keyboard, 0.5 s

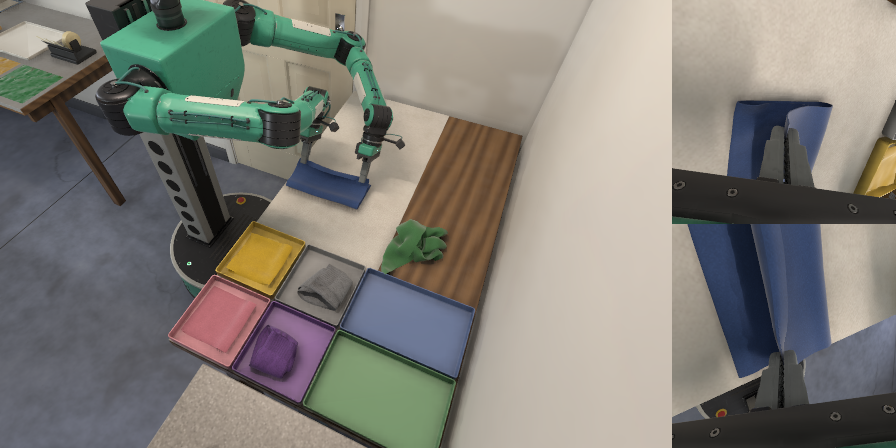R -109 955 1029, -21 88 -43, -37 -48 -79, 3. L 91 955 937, -20 88 -44, -37 -48 -79, 3. Base. Camera 1013, 0 79 61, 100 0 0

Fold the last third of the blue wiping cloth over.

R> d3 f22 w10 k3 j1 x1 L> d3 f23 w11 k3 j1
